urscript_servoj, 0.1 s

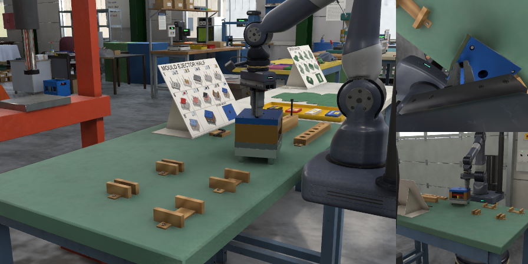R joints -6 7 115 -1 58 -56, 346 26 1008, 0 -2 -100, 88 -47 1, 11. Torso joints 513. Base. Camera -176 1190 1252, 52 -82 -23, -85 -53 -1
servoj([-0.1030, 0.1269, 1.9986, -0.0182, 1.0129, -0.9688])
rq_move(230)
set_torso([0.513])
set_base([0.000, 0.000, 0.0000])

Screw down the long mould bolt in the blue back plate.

servoj([-0.0994, 0.1283, 1.9978, -0.0158, 1.0114, -0.5139])
rq_move(255)
